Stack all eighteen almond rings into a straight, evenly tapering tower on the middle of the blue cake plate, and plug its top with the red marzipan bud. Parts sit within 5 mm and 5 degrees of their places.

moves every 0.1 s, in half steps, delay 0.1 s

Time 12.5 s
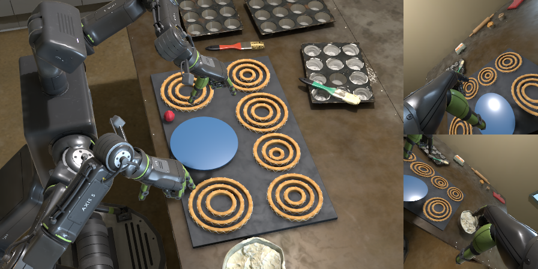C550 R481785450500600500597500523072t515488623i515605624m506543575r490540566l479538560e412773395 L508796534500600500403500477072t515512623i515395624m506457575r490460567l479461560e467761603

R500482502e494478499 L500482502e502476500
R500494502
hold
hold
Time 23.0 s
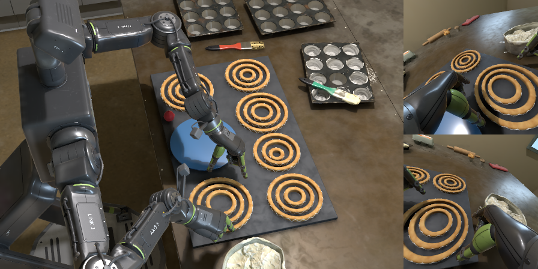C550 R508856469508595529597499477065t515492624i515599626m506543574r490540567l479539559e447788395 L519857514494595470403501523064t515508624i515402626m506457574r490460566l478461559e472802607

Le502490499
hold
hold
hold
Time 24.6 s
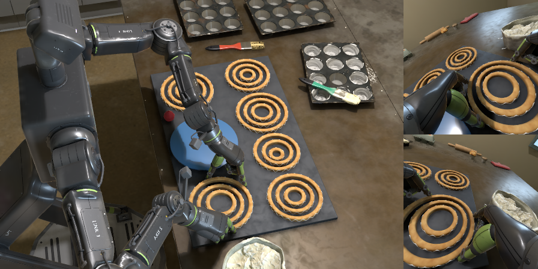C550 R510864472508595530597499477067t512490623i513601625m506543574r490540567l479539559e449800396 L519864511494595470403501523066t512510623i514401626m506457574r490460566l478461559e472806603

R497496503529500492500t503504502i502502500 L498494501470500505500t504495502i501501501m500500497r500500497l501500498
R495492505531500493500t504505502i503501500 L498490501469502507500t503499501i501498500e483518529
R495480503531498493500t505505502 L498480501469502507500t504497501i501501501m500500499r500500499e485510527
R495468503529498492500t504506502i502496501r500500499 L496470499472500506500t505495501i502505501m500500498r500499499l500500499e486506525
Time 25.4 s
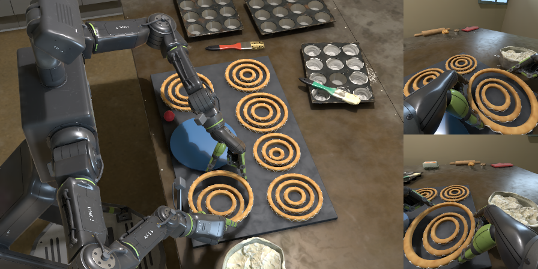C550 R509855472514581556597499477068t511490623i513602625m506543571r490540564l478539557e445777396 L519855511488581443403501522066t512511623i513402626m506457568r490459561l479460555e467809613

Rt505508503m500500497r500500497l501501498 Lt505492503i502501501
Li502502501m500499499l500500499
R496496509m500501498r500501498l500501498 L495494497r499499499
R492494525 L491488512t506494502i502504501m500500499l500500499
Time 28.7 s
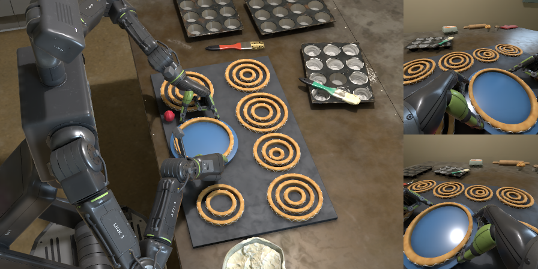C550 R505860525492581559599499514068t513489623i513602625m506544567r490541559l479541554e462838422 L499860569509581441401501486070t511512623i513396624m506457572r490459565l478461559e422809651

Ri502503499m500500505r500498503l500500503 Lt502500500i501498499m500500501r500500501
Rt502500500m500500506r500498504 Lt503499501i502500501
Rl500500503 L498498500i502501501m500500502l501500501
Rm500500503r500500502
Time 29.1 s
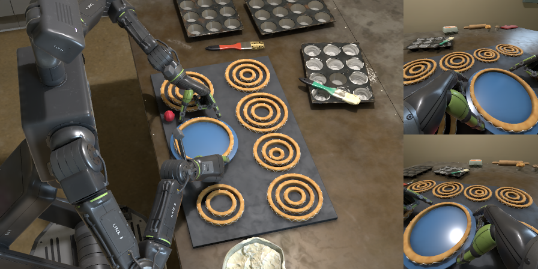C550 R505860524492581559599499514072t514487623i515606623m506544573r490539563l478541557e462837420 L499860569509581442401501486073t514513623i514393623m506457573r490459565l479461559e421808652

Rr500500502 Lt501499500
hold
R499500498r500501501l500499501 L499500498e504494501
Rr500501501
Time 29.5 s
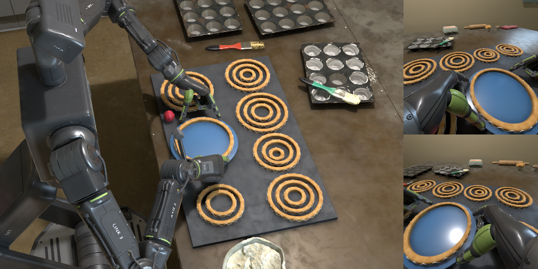C550 R505860524492581559599499514072t515488623i515606623m506544574r490539565l478540558e462837420 L499860569509581441401501486072t515512623i515394624m506457574r490459566l479461560e421808652

hold
Rl501500501
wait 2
Re512482493
Re528462486
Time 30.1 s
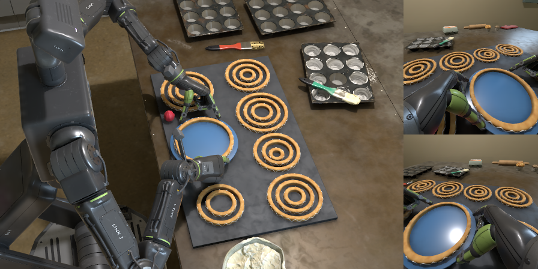C550 R505860524492581559599499514072t515488623i515606623m506544574r490540566l479539560e463836420 L499860569509581441401501486072t515512623i515394624m506457574r490459566l479461560e422808652

Re532452485
Re532450487
Re531450491
Re529454492 L498498500
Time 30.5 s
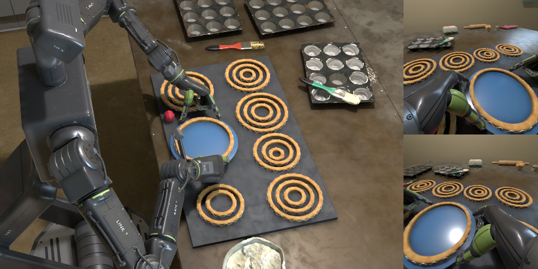C550 R505860524493581559599499514072t515488623i515606623m506544574r490540566l479539560e469826417 L499860569509581442401501486072t515512623i515394624m506457574r490459566l479461560e422808652

Re528454496
Re527454498
Re525456500
Re524458504
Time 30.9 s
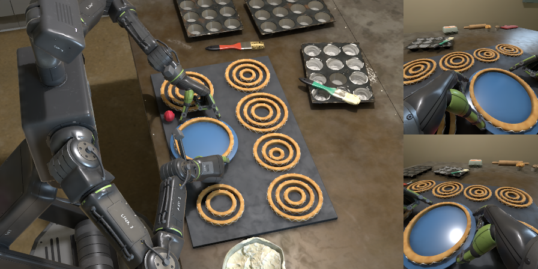C550 R505860524493581559599499514072t515488623i515606623m506544574r490540566l479539560e475816416 L499860569509581442401501486072t515512623i515394624m506457574r490459566l479461560e422808652

Re524458504
Re523458506
Re523456508
Re522458511
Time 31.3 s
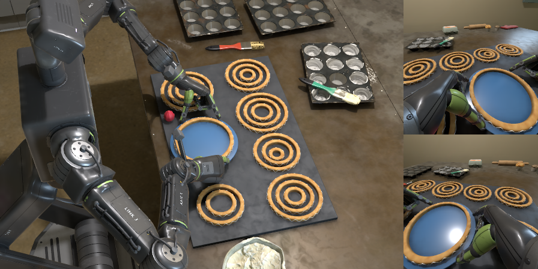C550 R505860524493581559599499514072t515488623i515606623m506544574r490540566l479539560e479809417 L499860569509581441401501486072t515512623i515394624m506457574r490459566l479461560e422808652

hold
hold
hold
hold
hold
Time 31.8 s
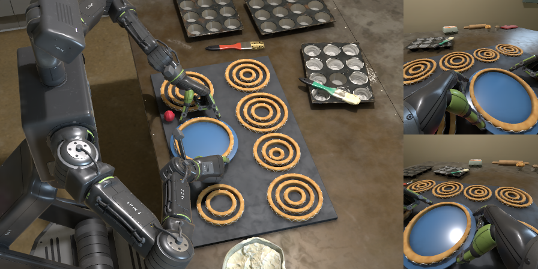C550 R505860524492581559599499514072t515488623i515606623m506544574r490540566l479539560e482804418 L499860569509581442401501486072t515512623i515394624m506457574r490459566l479461560e422808652

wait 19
R498496500 L498496500
R498486501e504490501 L498484501
R499472506t500505502i500495502e509482506 L496470507t500496502i500504502
R496460526495496497500e526478527 L490460522502496500500t500492503m500500499l500500499
R493456548489492495500e546474550 L482456539506492501500t500497501m500499500l500501500
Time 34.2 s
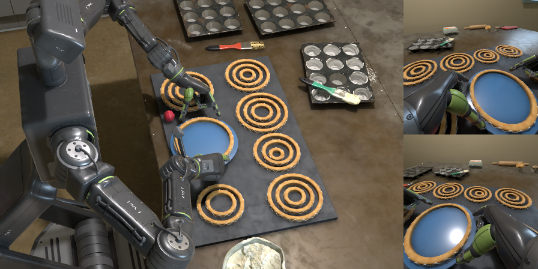C550 R505857525492581559599499514071t515488623i515605624m506544574r490540566l479539560e482802419 L499857570509581442401501486070t515511623i515395624m506457574r490459566l479461560e421806652

R491464572484488496500e561478581 L475464560508488502500t500496501i500502501l500500499
R491474590481486495500e568478609 L469476577510486502500t500502500i500499500l500500501
R489484598481486493500e564476620 L465486584509486504500
R487490598481486493500e550478625 L462490588509486504500
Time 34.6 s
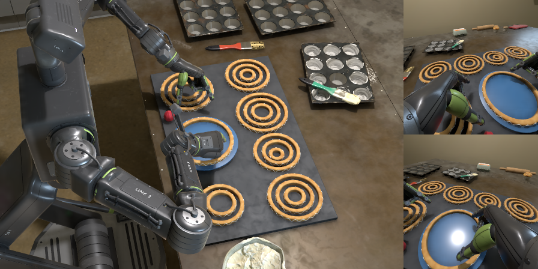C550 R503850541491588547597498523065t515493624i515601625m506544574r490540566l479539560e498796442 L493850585513584448403501477064t515506625i515399625m506456574r490459566l479461559e406797657

R486500593479486493500e538480624 L463498584510486502500
R488504592479486493500e526482623 L466504582512486503500
R488512592481486493500e514486621 L464512582511484505500
R488510592483486494500 L462514581510484502500
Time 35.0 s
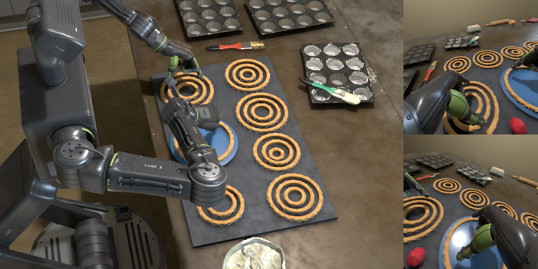C550 R501851562491594532594498534065t515493624i515601625m506544574r490540566l479539560e504792468 L486851604516588456406500466065t515507624i515400625m506456574r490459566l479461560e389793657

R488516584483486494500 L466520574510488502500
R490514576487490495500 L476516564508490502500
R491516555493494496500 L485516546
R494514535 L491514529502498500500
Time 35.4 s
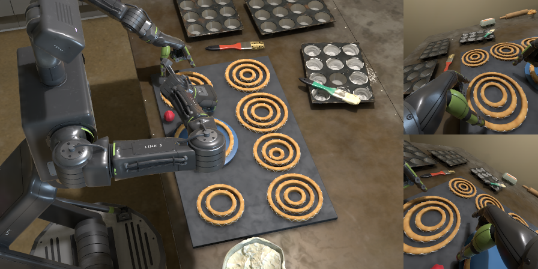C550 R499855580492598520591499542065t515493624i515601625m506544574r490540566l479539560e502793488 L480855620519591462409501458065t515507624i515400625m506456574r490459566l479461560e380790655

R496508516 L495508511
hold
hold
hold
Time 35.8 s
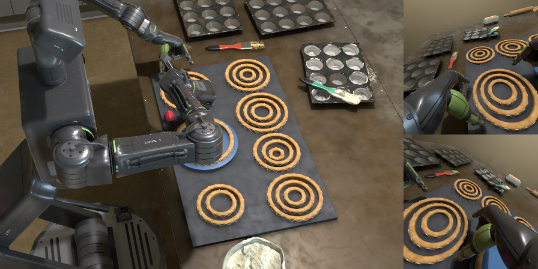C550 R498857583492598520590499543065t515493624i515601625m506544574r490540566l479539560e501794490 L479857623518591463409501458065t515507624i515400625m506456574r490459566l479461560e380790655

hold
hold
L500496498
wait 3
R496510499e499498504 L499512496
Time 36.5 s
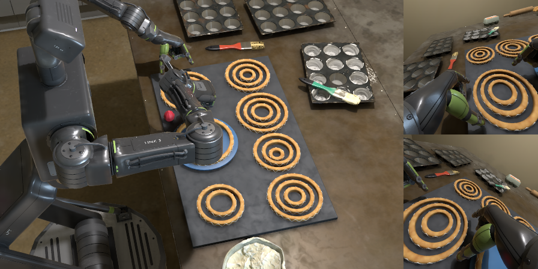C550 R498857583492598520590499543065t515493624i515601625m506544574r490540566l479539560e501794490 L479857623518591463409501458065t515507624i515400625m506456574r490459566l479461560e380790655

R496522499 L497526495
R498524500 L497528495
R500520498 L499522498
R499514498 L499514498
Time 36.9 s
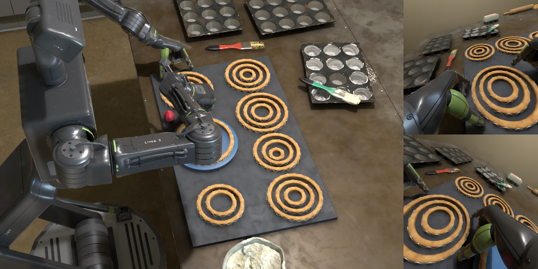C550 R498862583492598520590499543065t515493624i515601625m506544574r490540566l479539560e501796491 L479862622518591463409501458065t515507624i515400625m506456574r490459566l479461560e382791656

R496510499 L499508496
R494504507 L503502488
R490500514 L509500481
R490498514 L509500481
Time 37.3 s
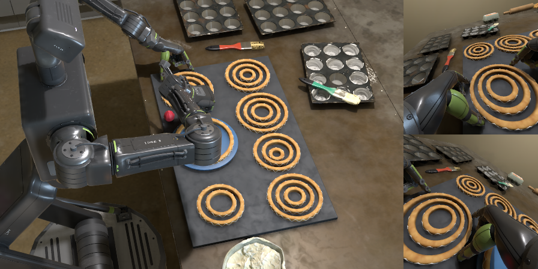C550 R497863585492598520590499543065t514492624i515601625m506544574r490540566l479539560e500798493 L480864620518591463409501458065t515508624i515400625m506456574r490459566l479461560e384792656

R494500509503500503500t501500500 L503500486
R496500501513500507500t503500500i501500500 L500500490489500495500
R497498497522500510500 L499500494478500489500t503498501
R497496497526500510500t505501501e505526460 L499498496474500488500t504498501
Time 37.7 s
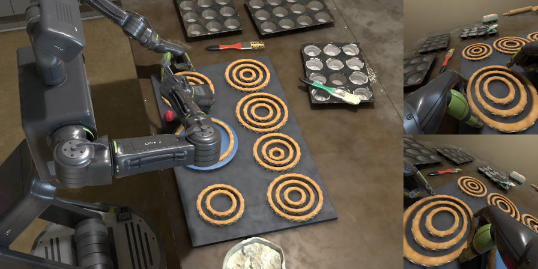C550 R497863586489596525591499542067t511491624i514602625m506544574r490540566l479539560e501799492 L481864619520589458409500458067t512510623i514399625m506456574r490459566l479461560e384792656

R496492499528500513500t506502501i502500500 L497494497472500487500t505497502
R498484500528498513500t507503501i503500500 L497484497475502486500t506496502i502499500
R496474499526498512500 L498472500477502486500t507496502
R496466499519500509500t508504502e504498474 L500460498482500489500t505497501i502502501
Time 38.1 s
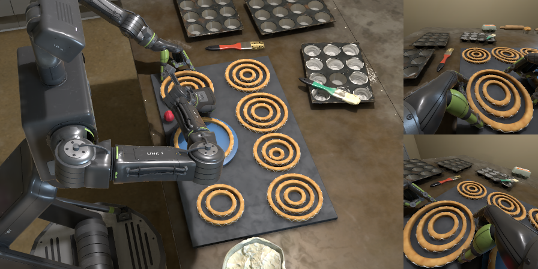C550 R497861586481589542591499542067t512490623i514600625m506544574r490540566l479539560e502804482 L480862619527578443409500458068t512509624i514397624m506456574r490459566l479461560e381790655

R494460501t508504502i503501500 L503456497t502495502i502508503m500500498r500500498l500500498
R494468501t508505502 L501466494i501508502m500500497r500500497
L501482494i501507502m500500497l501500497
Rt504503501i501499500 Lt503493502m500500497r500500497
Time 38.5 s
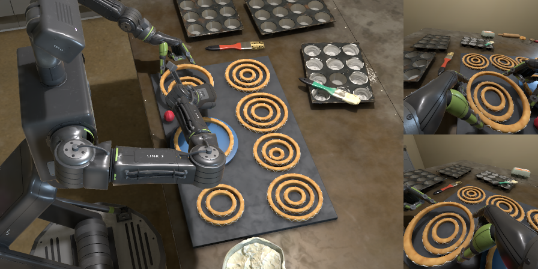C550 R497855585479586547591499542067t514490624i516601625m506544574r490540566l479539560e502802478 L481855620529573439409500458068t511511623i514398625m506456572r490459563l479461558e378788654

Rt501506501i500495501m500500498r500500498l500500498 Lt504494502i502505502m500500497r500500497l501499497
Rm500500497r500500497 Lt504496501i501504501m500500497
R498490489t501505502i500497501m500500497l500500497 L505490481r500499499l500499499
R505480472502498500500t503504501i501500500m500500497r500500497 L509482463t504495502
